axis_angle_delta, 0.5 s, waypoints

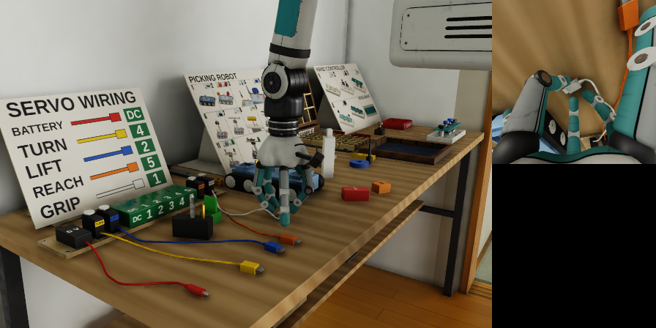R 486 58 26, 0 0 -100, 86 51 0, 30, tips 0 -23 146, 113 -36 129, 14 18 146, -14 18 146, -112 -36 130. Base. Camera -129 661 342, 75 -61 -26, -64 -77 0

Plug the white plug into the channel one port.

position: 0.0 0.0 -1.4; rotation: 0.07 -0.39 0.92 0.5; gripper: 3.1; thumb: 0.0 0.0 0.0; index: -0.1 0.0 0.1; middle: 0.0 0.0 0.0; ring: 0.0 0.1 0.0; little: 0.0 0.0 0.0
base: 0.0 0.0 0.0
